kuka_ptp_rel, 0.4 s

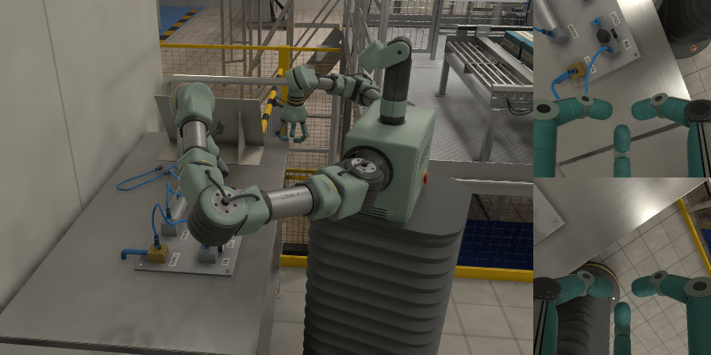R joints 79 61 -64 123 137 -139 -115, 424 -323 191, 13 -13 -98, -69 -72 1, 22, tips 0 -19 132, 17 10 133, -16 10 133. L joints 102 64 -68 114 160 -131 127, 402 306 319, 9 -23 -97, -92 -38 0, 23, tips 0 19 132, 17 -10 133, -16 -10 132. Torso joints 441. Base. Camera -204 1250 912, 37 -81 -46, -91 -42 0

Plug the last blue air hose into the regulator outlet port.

R: PTP_REL {A1 2.23, A2 -0.57, A3 -1.81, A4 1.90, A5 1.39, A6 -0.45, A7 3.15}
R: GRIP(22.2)
L: PTP_REL {A1 -0.32, A2 2.21, A3 0.72, A4 0.77, A5 0.53, A6 -0.01, A7 -1.24}
SET_base({forward 29.8, left -87.9, turn_left -11.49})
